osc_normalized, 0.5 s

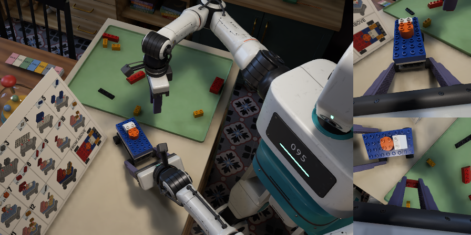R 268 -430 115, -1 -1 -100, -28 -96 2, 31. L 372 -330 20, -1 -76 -64, -100 1 0, 89. Base. Camera 658 230 1110, -34 -48 -81, -85 52 5

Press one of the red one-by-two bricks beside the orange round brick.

[0.638, 0.312, 0.115, 0.002, 0.000, 0.334, 0.68, 0.000, 0.000, 0.000, 0.000, 0.000, 0.000, -0.25, 0.000, 0.000, 0.000]
